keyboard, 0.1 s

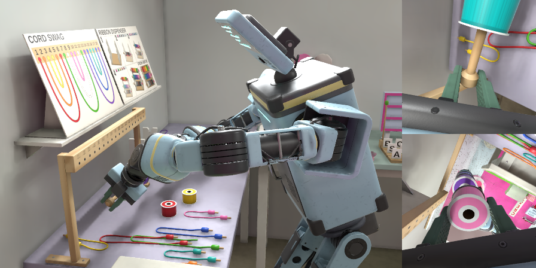R -174 508 1304, -32 7 -94, 74 63 -21, 56. L -282 523 1048, -62 75 25, 71 67 -24, 24. Base. Camera 685, -1 29 96, 100 2 0

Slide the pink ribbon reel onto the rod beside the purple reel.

R> a3 s4 x10 L> x24
